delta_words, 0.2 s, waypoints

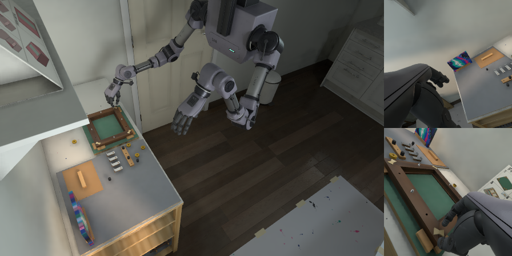R -419 1073 1162, -6 100 -6, -55 -8 -83, 11, tips 15 27 125, 22 63 126, 5 43 74, -11 40 66, -27 38 59. L 28 706 683, 0 100 0, 74 0 68, 96, tips 15 12 123, 26 -105 124, 5 -106 125, -16 -106 122, -40 -102 103. Base. Camera 1142, 6 73 68, 100 -8 0

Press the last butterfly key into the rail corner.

R right 3 away 8 tipright 1 close 4t500503500i501500500m500500500r500500499l500500500 L right 0 B500500500
